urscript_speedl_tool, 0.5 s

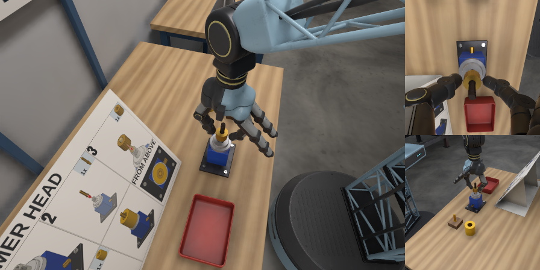R 62 478 346, 0 100 0, 94 0 -34, 36, tips 0 -30 176, 30 124 157, 0 29 178, -30 124 157. Camera 618, 2 82 57, 100 -2 0

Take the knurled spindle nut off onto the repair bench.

speedl(in_tool([-0.002, 0.000, 0.001, 0.00, 0.00, -0.07]), a=5)
rq_move(234)
set_thumb([0.000, 0.008, -0.001])
set_index([0.000, 0.000, 0.000])
set_middle([0.000, -0.015, -0.002])
set_ring([0.000, 0.000, 0.000])
